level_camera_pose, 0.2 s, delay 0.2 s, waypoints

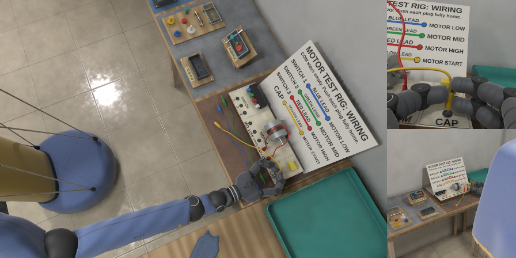R 323 1008 132, 92 5 40, 40 -4 -92, 2, tips 0 -15 159, 15 8 160, -15 11 161. Base. Camera 1081, 0 96 29, 100 0 0
R581752283592505540540496408002t500500500i500500500m500500500 B500500500

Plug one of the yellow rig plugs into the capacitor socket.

R581752283592505540540495408000t500515490i500489493m500487492
